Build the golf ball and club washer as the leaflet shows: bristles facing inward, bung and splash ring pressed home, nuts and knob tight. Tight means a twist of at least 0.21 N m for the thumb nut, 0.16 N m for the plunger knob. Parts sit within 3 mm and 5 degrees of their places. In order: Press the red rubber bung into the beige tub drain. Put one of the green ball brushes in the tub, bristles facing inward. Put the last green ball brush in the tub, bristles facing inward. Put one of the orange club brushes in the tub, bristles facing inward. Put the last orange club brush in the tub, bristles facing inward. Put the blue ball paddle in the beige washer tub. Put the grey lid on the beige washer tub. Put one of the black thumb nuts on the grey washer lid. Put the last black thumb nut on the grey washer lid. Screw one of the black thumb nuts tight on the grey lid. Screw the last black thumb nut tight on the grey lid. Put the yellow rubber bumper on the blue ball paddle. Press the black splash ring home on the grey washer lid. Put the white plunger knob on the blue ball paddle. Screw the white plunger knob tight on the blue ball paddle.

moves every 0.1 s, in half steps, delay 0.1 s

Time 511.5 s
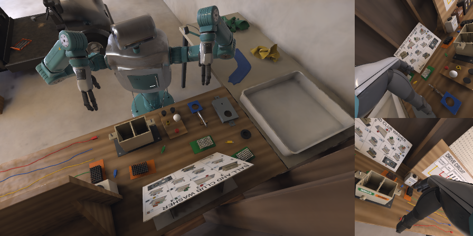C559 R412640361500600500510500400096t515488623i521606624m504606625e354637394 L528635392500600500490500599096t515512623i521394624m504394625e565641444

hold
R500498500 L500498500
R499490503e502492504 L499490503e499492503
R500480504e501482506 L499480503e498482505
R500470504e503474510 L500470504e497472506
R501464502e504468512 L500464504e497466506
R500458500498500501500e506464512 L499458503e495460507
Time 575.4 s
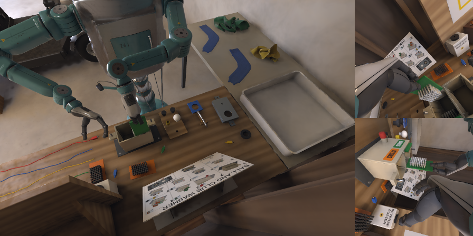C559 R409666327514557419599485506080t515499625i521594626m504594626e320603386 L456651338503600500452502588000t515460625i522447626m504445625e502606405

hold
hold
hold
L499518498
L499540498
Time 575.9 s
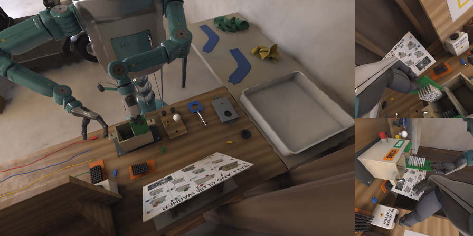C559 R409666327514557419599485506080t515499625i521594626m504594626e320603386 L457653338503600499452502588000t515460625i522447626m504445625e502606405

L500552500
L500552500e496520502
L500550500
L500550500
L500550500t507464481i497524487
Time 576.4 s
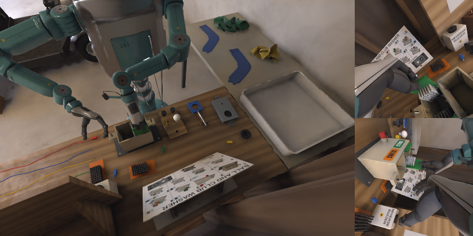C559 R409666327514557419599485506080t515499625i521594626m504594626e320603386 L457667338503600500452502588000t515460625i522447626m504445625e501613406

L500550500
L500542500
L500532500500500500500
L500522500e494522505
L500516500e495522507
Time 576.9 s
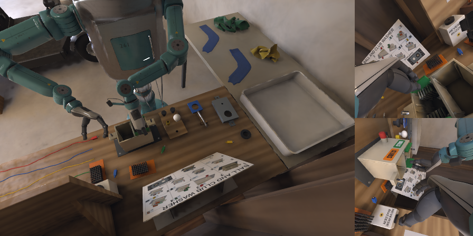C559 R409666327514557419599485506080t515499625i521594626m504594626e320603386 L457677338503600500452501588000t515460625i521447626m504445625e499619407

L500510500
hold
hold
R495502496504498503500 Lt506472488i498518492m501509496
R488504490509496504500 L500500500t502490497i499506498m500503499
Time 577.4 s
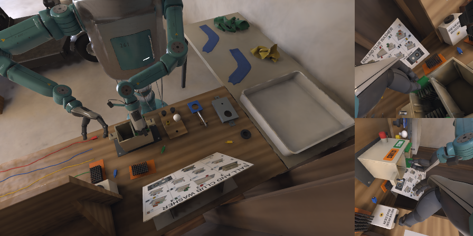C559 R409666327514558420599486507080t515499625i521594626m504594626e320603386 L457678338503600500452502588000t515461625i521447626m504445625e499621408

R481508485513496504500t500504500i500498500m500499499 Lt500501500i500499500m500499500
R476510483516494505500t500501500i500499500 L500498500t500501500i500499500m500499500
R473508483517494507500t500503500i500498500m500499500 Lt500501500i500499500m500498500
R476506483517494507500t500499500i500501500m500501500 L500496500t500501499i500498499m500498499
R485502488511496503500i500501500 Lt500506499i500494499m500495499
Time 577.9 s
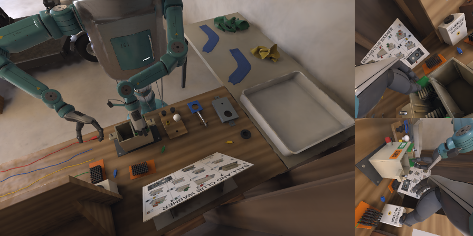C559 R403668323514569429599490510076t515502625i521593626m504593625e320599386 L456678338503600500452502588006t514464625i521444626m504442625e499621408

Lt501511499i500489499m500489500
Re498508505 Lt501511500i500489500m500489501
Lt500507500m500494501
Lt500502500m500499500
Re497508506
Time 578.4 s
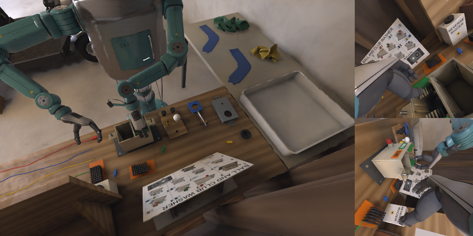C559 R402669323515570431599490511079t515500625i521594626m504594625e320600386 L457678338503600500452502588029t515475624i521432625m504431625e499621408

hold
Rm500499500e498510505
hold
Re497510506 Le498500501
hold
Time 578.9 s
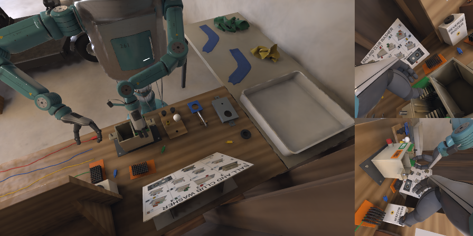C559 R402668322515570430599490511078t515500625i521594626m504593625e319602388 L457678338503600500452502588028t515475624i521432625m504431625e499621408

Re497510508
hold
Re499512507
hold
hold
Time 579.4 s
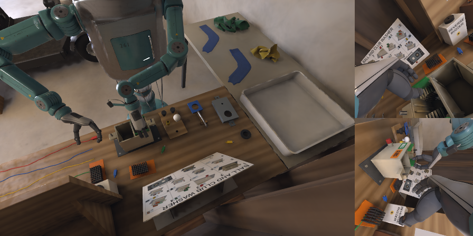C559 R402669323514571431599490510078t515500625i521594626m504593625e318605389 L457678338503600500452502588028t515475624i521432625m504431625e499621408

Re498508505
hold
Re497516508
hold
hold
